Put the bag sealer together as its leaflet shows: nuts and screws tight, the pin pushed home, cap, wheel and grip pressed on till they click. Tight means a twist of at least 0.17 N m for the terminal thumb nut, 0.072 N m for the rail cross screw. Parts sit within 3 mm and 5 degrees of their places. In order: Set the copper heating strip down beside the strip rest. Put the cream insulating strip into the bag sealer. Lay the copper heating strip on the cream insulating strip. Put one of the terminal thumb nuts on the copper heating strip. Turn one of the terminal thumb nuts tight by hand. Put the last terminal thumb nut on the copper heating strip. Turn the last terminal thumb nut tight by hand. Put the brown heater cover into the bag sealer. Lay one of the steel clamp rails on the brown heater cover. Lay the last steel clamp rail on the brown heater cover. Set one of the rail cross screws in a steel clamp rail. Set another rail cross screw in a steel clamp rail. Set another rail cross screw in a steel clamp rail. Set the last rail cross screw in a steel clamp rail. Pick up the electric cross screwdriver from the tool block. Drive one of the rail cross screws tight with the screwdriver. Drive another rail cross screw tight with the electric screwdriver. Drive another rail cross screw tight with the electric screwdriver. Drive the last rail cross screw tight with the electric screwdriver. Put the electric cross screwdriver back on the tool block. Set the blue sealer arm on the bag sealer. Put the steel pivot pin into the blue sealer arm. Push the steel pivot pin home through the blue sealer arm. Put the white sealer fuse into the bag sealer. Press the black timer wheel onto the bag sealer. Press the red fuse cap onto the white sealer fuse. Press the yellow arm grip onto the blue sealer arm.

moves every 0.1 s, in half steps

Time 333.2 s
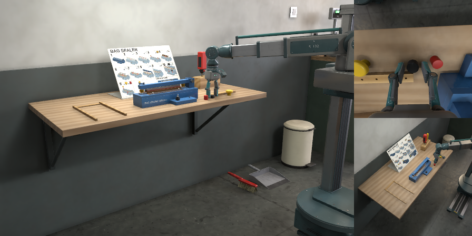C516 R549595706500600500418500443042e573536699

hold
hold
hold
hold
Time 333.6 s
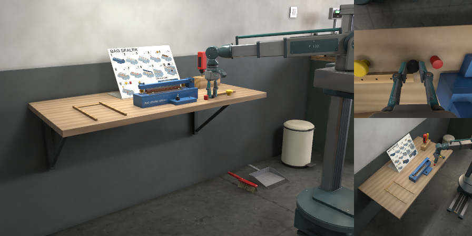C516 R549595706500600500418500443028e573536699

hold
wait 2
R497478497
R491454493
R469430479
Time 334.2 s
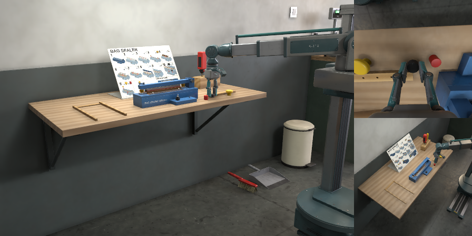C516 R549592706500600500418500443028e572533698

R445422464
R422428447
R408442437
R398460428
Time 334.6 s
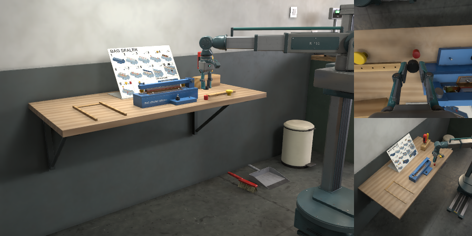C516 R538581699501600500418501443029e562523693

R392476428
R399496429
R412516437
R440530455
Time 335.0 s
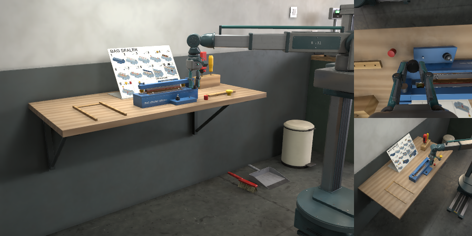C516 R522579688501600501418501443028e546522683

R465536474
R486532490
R495528498
R497520499
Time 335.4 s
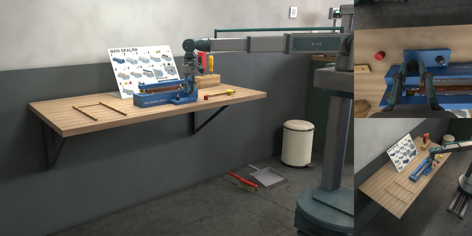C516 R518584685501600500418501443028e542526681

R498516501
R500508500
R500504500
hold
